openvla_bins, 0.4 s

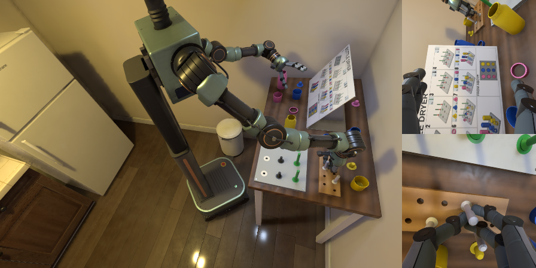R 601 143 921, 20 48 86, 11 -88 46, 0, tips 0 -9 143, 12 12 147, -12 -1 142. L 521 -313 1098, 57 79 -21, -25 42 87, 126, tips 0 75 145, 12 -74 147, -12 -74 147. Base. Camera 994, -23 -60 -77

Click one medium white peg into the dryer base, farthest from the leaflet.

126 123 122 128 128 128 0 128 128 128 128 128 128 128 128 128 128 128 128 128 128 128 255 128 128 128 128 128 128 128 128 128 128 128 128
